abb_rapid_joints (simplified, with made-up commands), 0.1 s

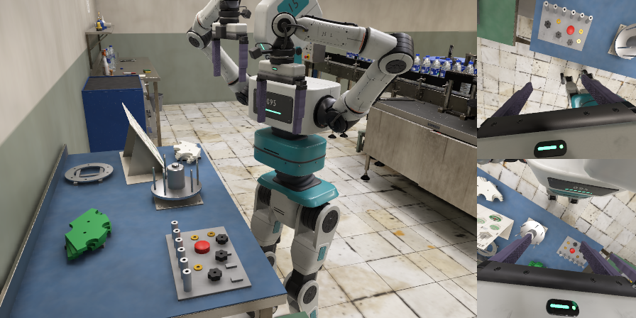R joints 141 17 -81 81 -41 115 -100, 299 -53 496, 0 0 -100, 0 100 0, 128. L joints -19 138 51 99 138 -100 43, 362 250 409, 0 0 -100, 0 -100 0, 128. Torso joints 403. Base. Camera 1082 950 699, -59 -72 -37, -77 63 1
T_ROB_R: MoveAbsJ [140.6,16.9,-81.4,81.1,-41.1,115.3,-100.3], v10, fine, tool0;
T_ROB_R: g_MoveTo 128.0;
T_ROB_L: MoveAbsJ [-18.9,137.6,50.6,98.9,138.4,-100.1,42.8], v10, fine, tool0;
T_ROB_L: g_MoveTo 128.0;
Set_torso [403.0];
Set_base [0.0,0.0,0.0];

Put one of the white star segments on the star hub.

T_ROB_R: MoveAbsJ [140.5,17.2,-81.4,81.2,-41.2,115.3,-100.4], v80, fine, tool0;
T_ROB_L: MoveAbsJ [-19.1,137.9,50.6,98.7,138.4,-100.0,42.8], v150, fine, tool0;
Set_base [4.2,0.2,-3.1];
